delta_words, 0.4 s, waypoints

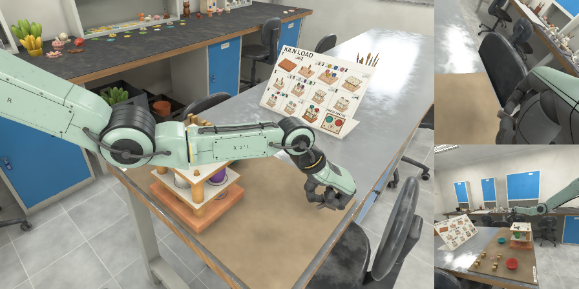R 290 564 491, 0 100 0, 100 0 -8, 0, tips 22 42 129, 25 66 131, 8 53 78, -13 51 69. Base. Camera 645, 0 60 80, 100 0 0

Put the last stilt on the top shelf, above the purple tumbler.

R left 10 up 106 away 4 tipnear 1 ccw 4t501504499i501496498m500500500r500500500 B500500500
